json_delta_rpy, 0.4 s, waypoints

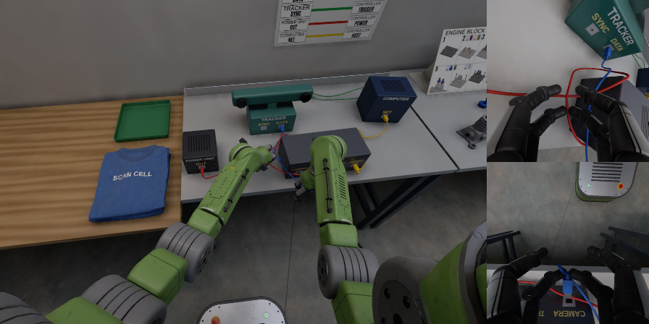R 471 -281 916, 0 -1 -100, -7 100 -1, 59, tips 18 -38 147, 18 38 147, -18 8 142, -18 -9 144. L 638 -152 917, 51 -38 -77, 28 -77 57, 20, tips 18 18 146, 18 -18 146, -18 -8 144, -18 9 144. Base. Head -6 55. Camera 106 -9 1674, 57 -6 -82, -11 -99 0

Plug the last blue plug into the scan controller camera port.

{"right": {"position": {"x": 0.0, "y": 0.7, "z": 0.2}, "rotation": {"roll": -0.1, "pitch": 0.0, "yaw": 0.0}, "grip": 0.48, "thumb": {"thumb_x": 0.0, "thumb_y": -0.3, "thumb_z": 0.2}, "index": {"index_x": 0.0, "index_y": 0.2, "index_z": 0.0}, "middle": {"middle_x": 0.0, "middle_y": -13.6, "middle_z": -6.0}, "ring": {"ring_x": 0.0, "ring_y": 16.3, "ring_z": -8.6}}, "left": {"position": {"x": -0.5, "y": 0.1, "z": -27.3}, "thumb": {"thumb_x": 0.0, "thumb_y": 0.1, "thumb_z": 0.0}, "index": {"index_x": 0.0, "index_y": -0.1, "index_z": 0.0}, "middle": {"middle_x": 0.0, "middle_y": 14.8, "middle_z": -7.7}, "ring": {"ring_x": 0.0, "ring_y": -14.8, "ring_z": -7.7}}, "base": {"forward": -0.4, "left": 0.0, "turn_left": 0.0}, "head": {"pan": 0.0, "tilt": -0.1}}
